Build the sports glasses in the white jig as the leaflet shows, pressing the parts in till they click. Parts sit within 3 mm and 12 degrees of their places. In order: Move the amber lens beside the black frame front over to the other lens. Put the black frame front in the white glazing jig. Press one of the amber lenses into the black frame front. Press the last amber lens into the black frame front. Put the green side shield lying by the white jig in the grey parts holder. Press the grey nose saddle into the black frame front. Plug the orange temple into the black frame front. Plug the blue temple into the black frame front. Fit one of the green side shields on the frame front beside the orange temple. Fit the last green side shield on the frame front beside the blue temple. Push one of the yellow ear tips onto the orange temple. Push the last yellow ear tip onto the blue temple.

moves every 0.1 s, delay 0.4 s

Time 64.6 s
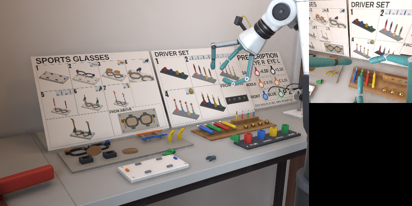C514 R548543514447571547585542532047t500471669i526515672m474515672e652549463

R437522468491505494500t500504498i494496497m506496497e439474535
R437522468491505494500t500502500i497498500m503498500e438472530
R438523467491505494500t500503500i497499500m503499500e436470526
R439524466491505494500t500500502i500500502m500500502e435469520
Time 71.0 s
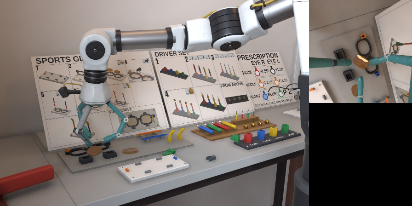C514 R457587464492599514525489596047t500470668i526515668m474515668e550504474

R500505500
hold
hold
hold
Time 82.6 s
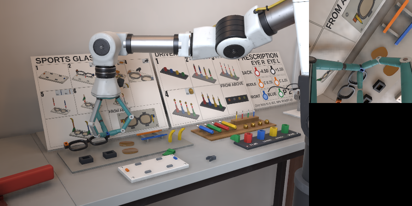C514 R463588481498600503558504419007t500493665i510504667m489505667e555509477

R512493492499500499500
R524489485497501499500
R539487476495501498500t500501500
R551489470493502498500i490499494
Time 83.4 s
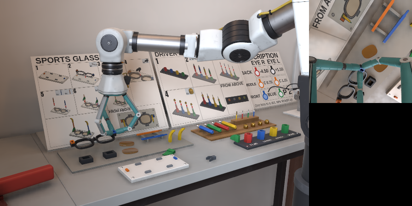C514 R471585476499600500557501418007t500492666i510504667m489505667e560512480

R562505462491501496500e545519511
R559510463491502496500
R549517469492502496500
R537521476494501497500t500500499
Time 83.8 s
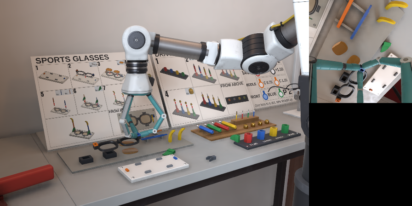C514 R490583464501600492556493417008t500493666i510505667m489505667e575521486

R521517485
R510510492498500498500
hold
R501501498499500499500
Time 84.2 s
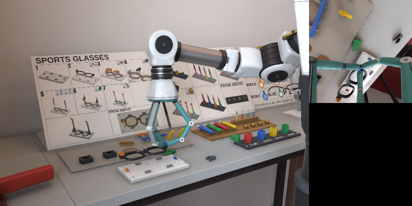C514 R508587453504599483554484417008t500492667i510505667m489505667e589528489

Rt500500501
R500499499
Rm510500495
R499500499501499502500
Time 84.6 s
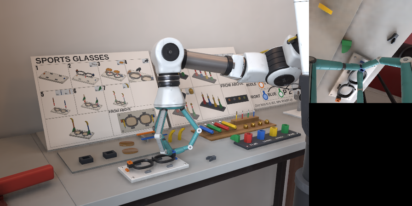C514 R512591451506598481553481418008t500492666i510505667m489505667e593531488

R499501499502497504500
R500503499502497505500
R500504499i490499495
R500505500t500504496i492497496m508496496
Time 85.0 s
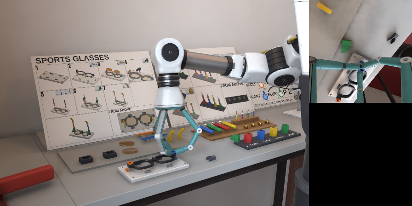C514 R512591451506598480553480418008t500492667i510505667m489505667e594531488

R500505499
R499504499t500503497
Rt500501499i492497496
R500501499m508498496
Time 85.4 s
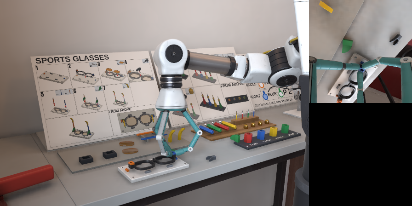C514 R512592451502598482556484419008t500492667i510505667m489505667e595531489

Rt500502500
hold
hold
Rt500501499i496499498m504499498
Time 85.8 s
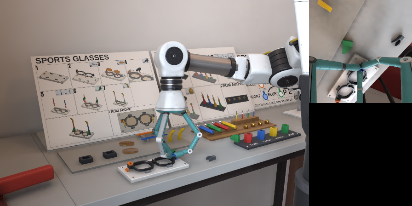C514 R512593451502598482557484419007t500493665i510504667m489504667e596532488

Rt500500499i500499500m501500500
Rt500499499i501500500m499500500
Rt500498500i502501500m498501500
Rt500497500i503502500m498501500
Rt500497500i503502500m497502500
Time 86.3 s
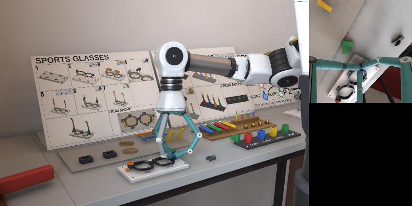C514 R512593451502598482556484419007t500492666i510504667m489504666e596532488

Rt500492501i507505501m495504500
Ri504504501
Rt500494502m498503501
hold
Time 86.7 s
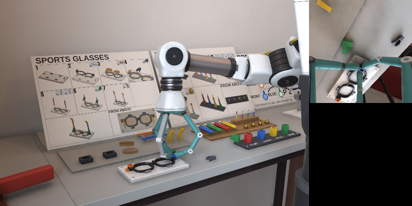C514 R512593451502598482556484419011t500490665i512505666m488505667e596532488

R499495499
R499487499t500499500
R499484499
hold
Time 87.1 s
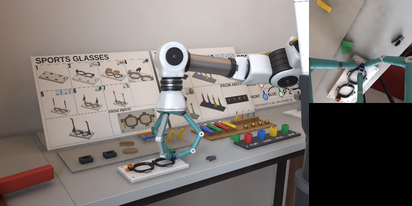C514 R512593451502598482556484419025t500482667i517509667m483509667e596532488

hold
R500497499
hold
hold
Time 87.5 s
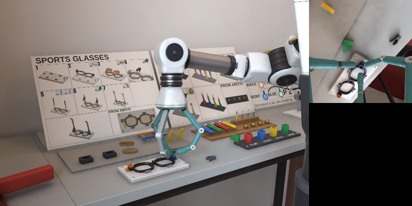C514 R512590451501598482557484419026t500481667i517509667m483510668e596531489

hold
R494499502501488502500t500494500i505503500m495503500
R487499505502476504500t500490500i509505500m491505500
R481499508503466506500t500491500i508505500
R478499509503462506500i505503500m495503500
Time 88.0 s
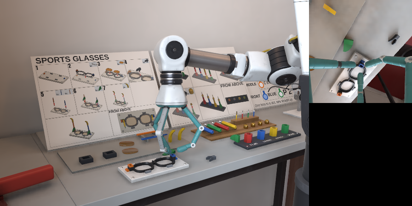C514 R512589451502598482556484419026t500481667i517509667m483509668e595530489

R478499509503460506500
R478499510504459506500
R478500510504459506500
R478499510504459506500e481485502
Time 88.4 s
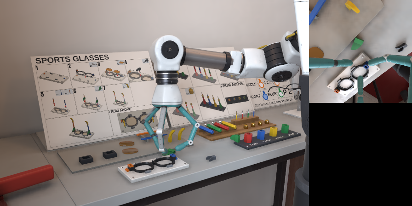C514 R508589453502599484575488435045t500471667i525514668m475514668e592528490

R478499510504459505500
R478499510503459504500
R478499510504459504500
R478500510504459504500
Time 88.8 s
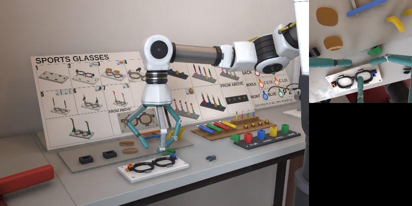C514 R502589456502599488595495468047t500470667i526515668m474515668e586522492

R477499510504458504500
R478499510504458503500
R478500509504458502500
R478500510504460501500
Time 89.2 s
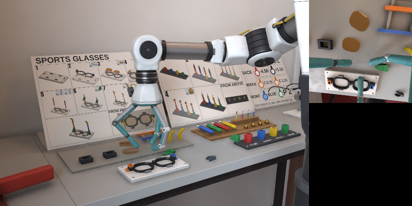C514 R494589460501600493598500517047t500470667i526515668m474515668e579517492

R481505508503465501500
R484507507503472501500
R491508504502482501500
R495504502501490501500
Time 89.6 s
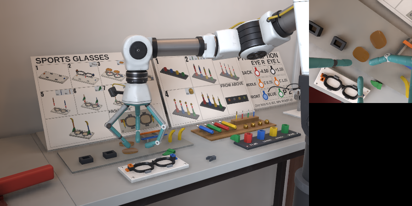C514 R487590464500600497581501559047t500470667i526515668m474515668e573512492

hold
hold
hold
hold
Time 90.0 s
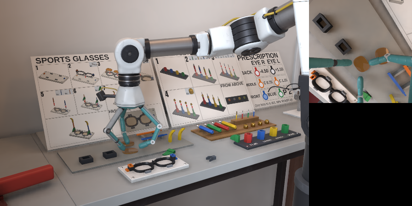C514 R482592466500600500560500580047t500470667i526515668m474515668e568509490

R500506498
R500512497t500503500i497499500m503499500
R500512497t500505500i496498500m505497500
Ri496497500
R500503499t500505500i496497500m504497500
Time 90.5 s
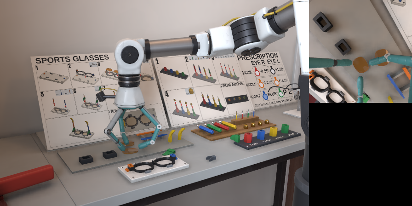C514 R482592467500600500558500581047t500470667i526515668m474515668e568509490

Rt500505500i496497500m501500500
Rt500501500i498499499m502499499
Rt500502498i495498497m505497497
Rt500503498i495497497
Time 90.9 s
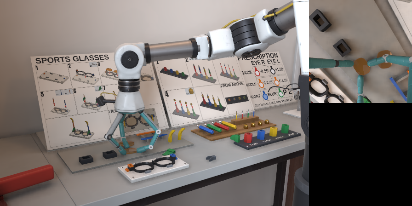C514 R482595466500600500558500581038t500475667i522513668m478512668e568510489

hold
R500500499
R500499499
hold
R500498499
hold
R500497499
R500494499t500503498i494497498m506497498
R500492498
R500489498
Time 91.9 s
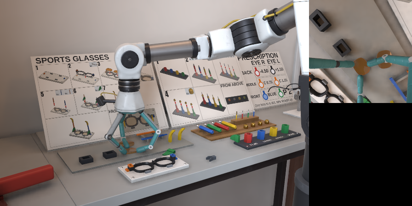C514 R482595466500600500558500581035t500477666i521512667m479512667e568510489

R500487499e500498501
R500489499
hold
hold
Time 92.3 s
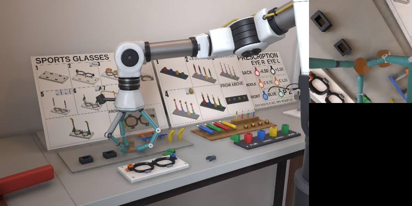C514 R482594466500600500558500581035t500477666i521512667m479512667e568509489

hold
hold
R504498487500499499500
R509497475500498499500
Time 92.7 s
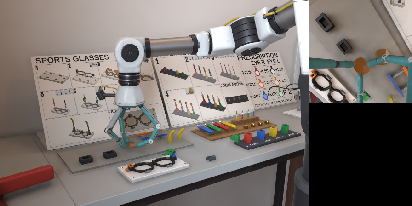C514 R482591466500600500558500581035t500477666i521512667m479511667e568509490

R515496458501496500500
R519496447501495500500
R522496440501495500500
R522497439500495499500
R519500448500496499500
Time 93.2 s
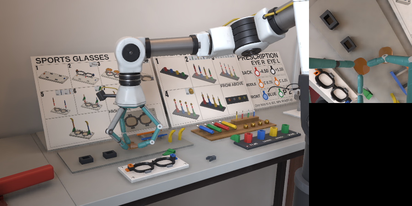C514 R484590462500600500557500582035t500477666i521512667m479511667e568509490

R514504460500496499500
R509505476
R504504487
hold
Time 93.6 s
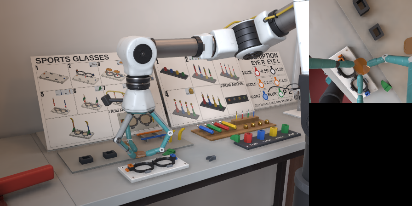C514 R491590445500600501553499585035t500477666i521512667m479511667e568511488

hold
hold
R500500499500500501500e503505500
R500502499500499501500
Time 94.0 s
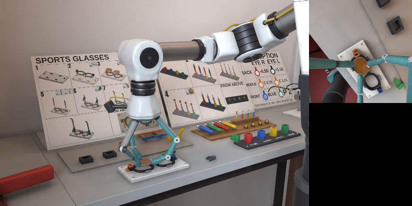C514 R494591437500600501550499586035t500477666i521512667m479511667e567513486

R501504499
R500505499500499501500t500503499i496498498m504498498
Rt500501500i498499500m502499500
Rt500499500i501500500m499500500
Rt500498500i501501500m499501500
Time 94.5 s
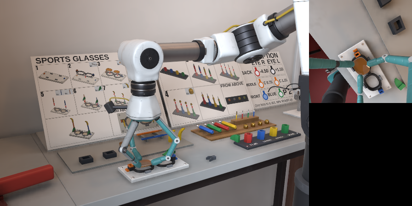C514 R494591437500600501550499587035t500477666i521512667m479511667e568514486

R500500499t500497500i502501500m498501500
Rt500495500i504503500m495503500
hold
Rm496503500
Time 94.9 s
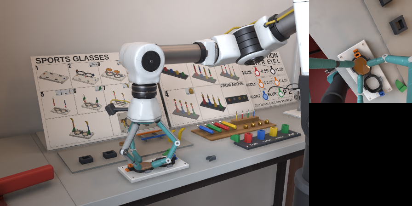C514 R494593437499600501549500587035t500477666i521512667m479511668e568515486

Rt500499501
Rm500501500
hold
hold
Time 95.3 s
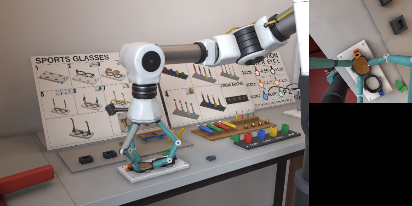C514 R494593437499600501549500587045t500471666i525514667m475514667e568515486

R500498499t500505500i495497500m505497500
R500497499t500511500i491494500m510494500
R499496499t500512500i490494500m510494500
R498497500500500499500t500498500i490494500m510494500
R497498500t500502499i497499499m503498499
R497499500t500503500i499500500m501499500
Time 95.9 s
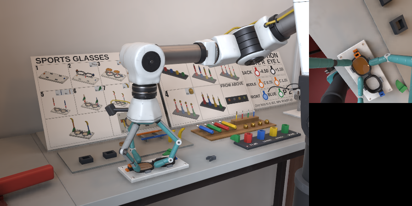C514 R494593437499600501549500587045t500471667i525515667m475515667e568515486

R498501500i498499500m502499500
R499503500t500504501
R499504499t500501500i499499500m501499500
R500505499t500504498i497498498m504498498
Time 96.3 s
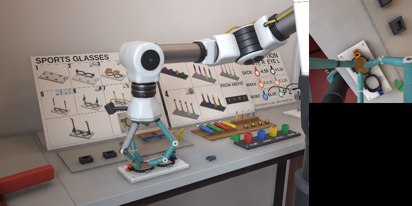C514 R493592437500600501549500587024t500477667i513508667m486508667e568515486

Rt500501500i499500500m501500500
Rt500502499i497498499m503498499
Rt500504499i495497498m505497498
Rt500505498i494496497m506496497
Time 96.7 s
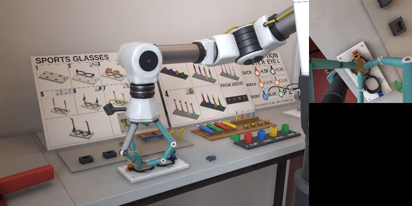C514 R493593437500600500549500587016t500484667i512507667m488507667e568515485

Rt500499502i503502502m497502502
Rt500496503i505503503
R499498500500501500500t500494504i506504503m494504503
R498491503500502500500t500487504i509506502m490505502
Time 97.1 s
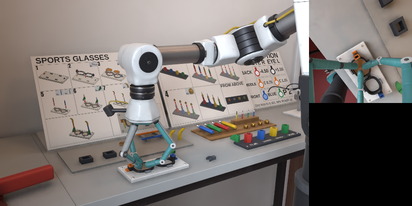C514 R493594437500600501549500587010t500487665i509505665m491505666e568515485

R495483510500504500500t500480503i516509502m485509501
R491478525500508500500t500477501i515509500m485509500
R487478540500512500500t500491499i509505500m492505500
R483483552500514500500t500500499
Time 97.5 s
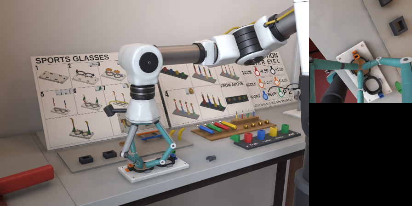C514 R493594437500600500549500587010t500489666i509505666m490506667e568515485

R481490558500515500500t500502499
R479494561500516500500
R480499561500516500500
R480502561500516500500
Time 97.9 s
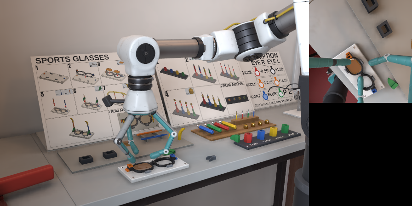C514 R491588444500600500556500583049t500468668i526515667m474515668e568512488

R481508558500515500500
R485514546501513500500
R489518533501509501500
R494515518501505501500
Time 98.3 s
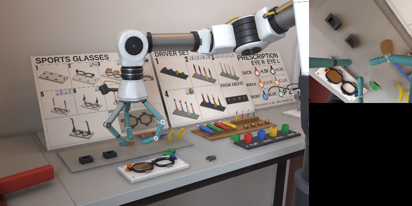C514 R484586462500600500569500573048t500470667i526515668m474515668e569508491

hold
hold
hold
hold
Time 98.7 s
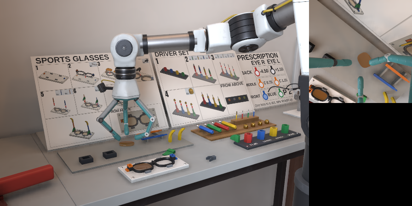C514 R479590479501600499579500562048t500470667i526515668m474515668e567506490

hold
R500507498501501500500
R500513498t500503500i498499500m502499500
R500513498t500505500i496497500m504497500
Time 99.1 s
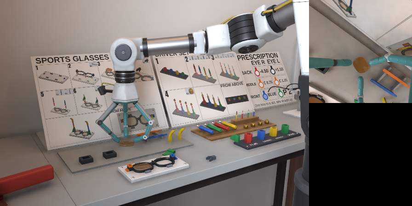C514 R478592481500600500580500560048t500470667i526515668m474515668e566507490

Rt500505500i496497500
R500502499t500505500i496497500m505497500
Rt500504501i496498500m505497500
Rt500501501i499500500m501500500
Rt500501499i496499498m503498498
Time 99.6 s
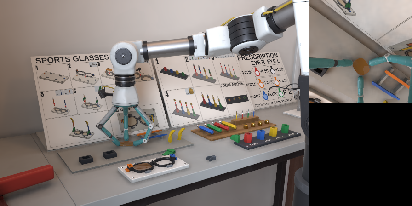C514 R478595481500600500580500560043t500473667i525514668m476514668e566508489

Rt500503498i494497497m505497497
hold
hold
R501500499
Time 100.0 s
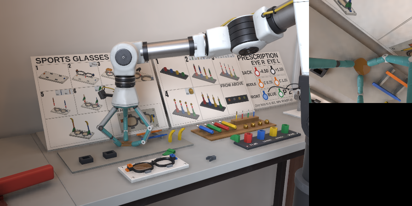C514 R478595480500600500580500560037t500477668i522512668m478512668e566508489

R500499499
hold
R500498499
R500497499
R500494499e500501499
R500492499t500503498m506498497
R500489499
R500487499
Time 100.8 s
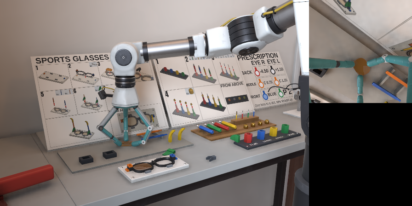C514 R478595481500600500580500560035t500477666i522512667m478512667e566508489

R500489499
hold
hold
hold
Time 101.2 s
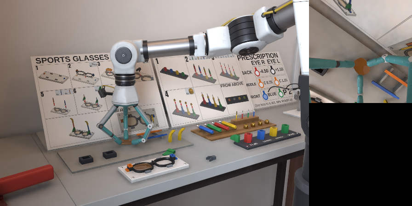C514 R478594481500600500580500560035t500477666i522512667m479512667e567508489

hold
hold
R505492492500497500500
R512485484500494500500
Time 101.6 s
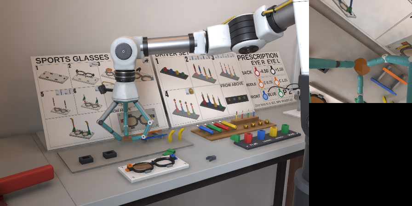C514 R478591481500600500580500559035t500477666i522512667m479512667e567507490

R522482472500490500500
R530484462501488500500
R535489455501486500500
R538494451501485500500
R539497450500484500500
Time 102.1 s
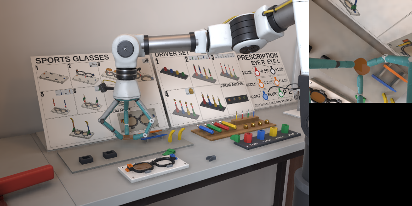C514 R480589478500600500578500562035t500477666i522512667m479512667e568507491

R539500450500484499500e516511503
R538503451500484499500e514513501
R536508453500485499500t500503499i494497497m506497498
R529513461500488499500
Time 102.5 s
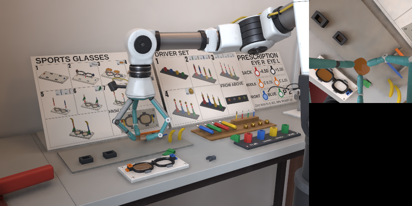C514 R491585465498600502568500573035t500477666i522512667m479512667e575508495

R521516473500491500500
R512514484
hold
R502503496500499499500
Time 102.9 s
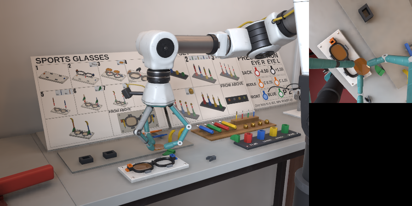C514 R503587450498600502554499584035t500477666i522512667m479512667e579512496

hold
hold
hold
R499501499499500500500
